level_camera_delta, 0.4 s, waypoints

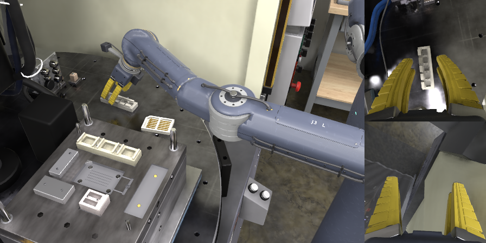R 158 407 1265, 0 100 0, -4 0 -100, 110. L -217 705 884, -44 87 23, 46 0 89, 54. Camera 750, 0 69 73, 100 0 0

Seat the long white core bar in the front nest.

R500500500 L501526500500498500499
